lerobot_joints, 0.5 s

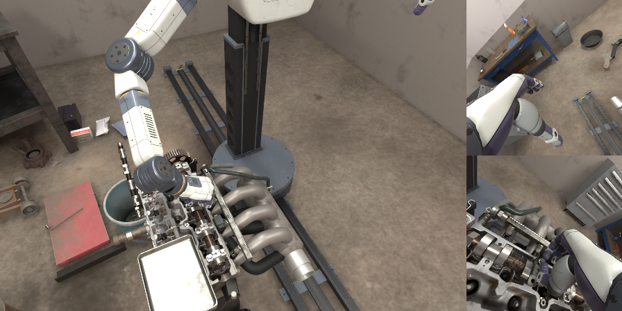R joints 21 55 -35 63 102 -73 -104, 437 -440 742, -1 -1 -100, 7 100 -1, 0, tips 17 36 105, 19 56 107, 7 44 69, -10 40 61, -21 39 55. L joints 88 3 -49 77 40 -110 50, 625 -13 1258, 0 0 -100, -100 0 0, 96, tips 15 12 123, 21 -106 124, 4 -106 125, -13 -107 122, -28 -104 102. Torso joints 751. Base. Camera 920 -563 1474, -61 29 -74, 44 90 -1
{"right_j1.pos": 20.6, "right_j2.pos": 55.3, "right_j3.pos": -34.8, "right_j4.pos": 62.8, "right_j5.pos": 102.3, "right_j6.pos": -73.4, "right_j7.pos": -104.4, "right_grip.pos": 0, "right_thumb_x.pos": 17.0, "right_thumb_y.pos": 35.6, "right_thumb_z.pos": 105.1, "right_index_x.pos": 18.6, "right_index_y.pos": 56.2, "right_index_z.pos": 107.2, "right_middle_x.pos": 6.6, "right_middle_y.pos": 43.8, "right_middle_z.pos": 68.6, "right_ring_x.pos": -9.6, "right_ring_y.pos": 40.2, "right_ring_z.pos": 60.8, "right_little_x.pos": -21.1, "right_little_y.pos": 39.4, "right_little_z.pos": 55.0, "left_j1.pos": 88.2, "left_j2.pos": 3.0, "left_j3.pos": -48.7, "left_j4.pos": 77.0, "left_j5.pos": 40.2, "left_j6.pos": -109.6, "left_j7.pos": 49.8, "left_grip.pos": 100, "left_thumb_x.pos": 15.0, "left_thumb_y.pos": 12.0, "left_thumb_z.pos": 123.1, "left_index_x.pos": 21.1, "left_index_y.pos": -105.6, "left_index_z.pos": 124.2, "left_middle_x.pos": 4.0, "left_middle_y.pos": -106.2, "left_middle_z.pos": 125.3, "left_ring_x.pos": -12.6, "left_ring_y.pos": -106.9, "left_ring_z.pos": 121.5, "left_little_x.pos": -28.2, "left_little_y.pos": -104.4, "left_little_z.pos": 102.2, "t1.pos": 750.9, "forward.pos": 0.0, "left.pos": 0.0, "turn_left.pos": 0.0}

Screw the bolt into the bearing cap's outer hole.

{"right_j1.pos": 1.6, "right_j2.pos": 67.0, "right_j3.pos": -33.4, "right_j4.pos": 83.9, "right_j5.pos": 101.8, "right_j6.pos": -29.4, "right_j7.pos": -54.4, "right_grip.pos": 0, "right_thumb_x.pos": 17.7, "right_thumb_y.pos": 37.2, "right_thumb_z.pos": 104.9, "right_index_x.pos": 18.8, "right_index_y.pos": 53.9, "right_index_z.pos": 106.1, "right_middle_x.pos": 6.7, "right_middle_y.pos": 43.8, "right_middle_z.pos": 67.7, "right_ring_x.pos": -10.5, "right_ring_y.pos": 42.0, "right_ring_z.pos": 60.2, "right_little_x.pos": -21.3, "right_little_y.pos": 40.4, "right_little_z.pos": 54.7, "left_j1.pos": 88.2, "left_j2.pos": 3.0, "left_j3.pos": -48.8, "left_j4.pos": 76.8, "left_j5.pos": 40.2, "left_j6.pos": -109.5, "left_j7.pos": 49.8, "left_grip.pos": 100, "left_thumb_x.pos": 15.0, "left_thumb_y.pos": 12.0, "left_thumb_z.pos": 123.1, "left_index_x.pos": 21.1, "left_index_y.pos": -105.6, "left_index_z.pos": 124.2, "left_middle_x.pos": 4.0, "left_middle_y.pos": -106.2, "left_middle_z.pos": 125.3, "left_ring_x.pos": -12.6, "left_ring_y.pos": -106.9, "left_ring_z.pos": 121.5, "left_little_x.pos": -28.2, "left_little_y.pos": -104.4, "left_little_z.pos": 102.2, "t1.pos": 751.5, "forward.pos": -0.2, "left.pos": 0.0, "turn_left.pos": 0.0}
